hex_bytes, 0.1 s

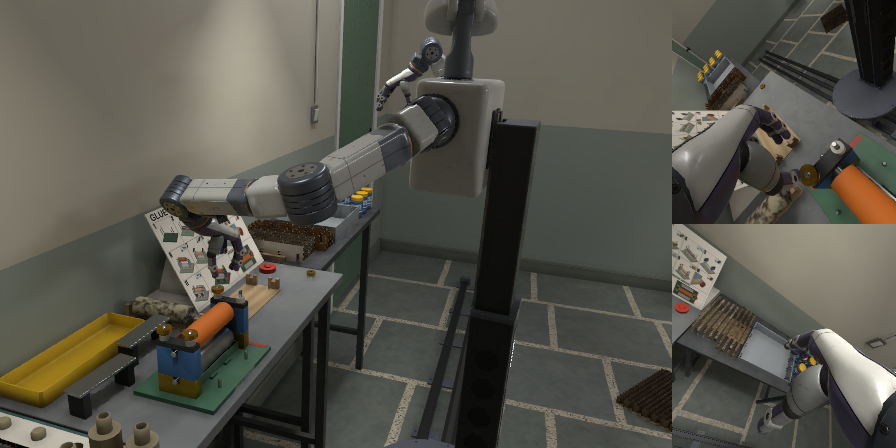R 209 185 1912, 0 100 0, -91 0 40, 96, tips 15 -12 123, 21 106 124, 4 106 125, -13 107 122, -28 104 102. L -246 506 1218, 0 100 0, -58 0 -81, 44, tips 15 -17 124, 23 -76 125, 7 -77 126, -10 -40 66, -22 -39 59. Base. Camera 701, 1 30 95, 100 -4 0

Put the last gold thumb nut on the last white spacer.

8008008008008008000008008008008008008008008008008008008008008008007F27A38017FE80471C8AD800800800800800800800800800800800800800800800800800800
